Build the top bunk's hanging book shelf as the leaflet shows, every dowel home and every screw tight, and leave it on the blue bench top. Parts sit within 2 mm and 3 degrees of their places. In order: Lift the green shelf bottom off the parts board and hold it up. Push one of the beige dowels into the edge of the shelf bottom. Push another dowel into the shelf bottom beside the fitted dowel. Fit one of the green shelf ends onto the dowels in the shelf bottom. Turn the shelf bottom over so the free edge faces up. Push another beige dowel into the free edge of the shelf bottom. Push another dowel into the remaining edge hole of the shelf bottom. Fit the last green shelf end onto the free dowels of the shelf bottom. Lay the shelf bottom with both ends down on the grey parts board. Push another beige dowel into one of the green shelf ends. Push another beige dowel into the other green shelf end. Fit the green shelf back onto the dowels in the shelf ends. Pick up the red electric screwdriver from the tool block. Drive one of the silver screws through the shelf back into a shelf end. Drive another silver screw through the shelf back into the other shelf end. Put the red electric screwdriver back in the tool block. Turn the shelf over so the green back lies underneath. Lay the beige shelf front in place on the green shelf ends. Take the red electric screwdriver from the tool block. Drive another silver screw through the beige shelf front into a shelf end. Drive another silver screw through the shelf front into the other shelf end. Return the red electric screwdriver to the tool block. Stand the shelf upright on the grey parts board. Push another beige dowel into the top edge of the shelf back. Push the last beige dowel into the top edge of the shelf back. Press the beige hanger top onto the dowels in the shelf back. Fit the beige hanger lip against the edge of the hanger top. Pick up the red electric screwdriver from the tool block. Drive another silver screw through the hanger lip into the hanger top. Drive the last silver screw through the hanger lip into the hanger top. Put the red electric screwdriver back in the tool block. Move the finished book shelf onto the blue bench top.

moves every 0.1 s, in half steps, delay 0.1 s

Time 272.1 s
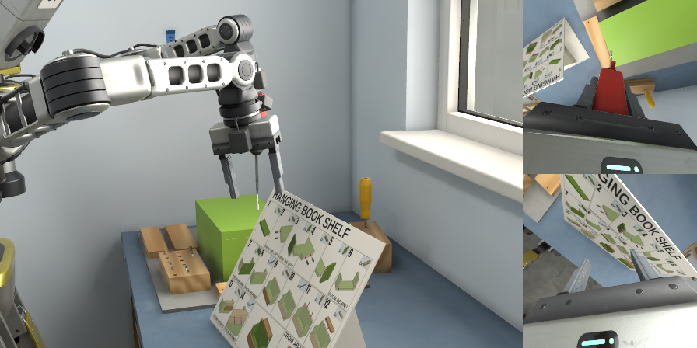C513 R498581561517598505595485474072e435527510 L497568645516599496528500596042e428535681

hold
hold
hold
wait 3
L497512500
L496524498
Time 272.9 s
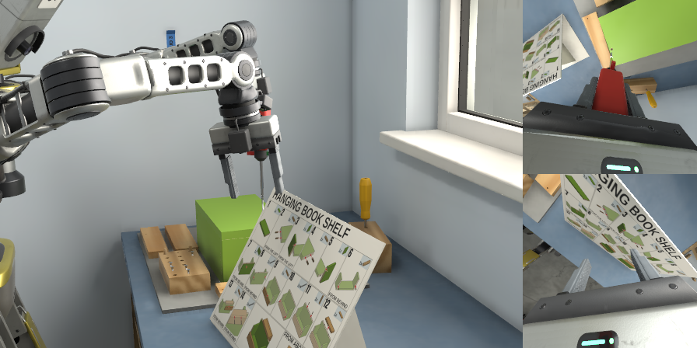C513 R498581562517598505595485474072e435527510 L497570645516599495528500596042e428537681

L496524498
L497518500501500501500
L499512501
L499510499
L500510500
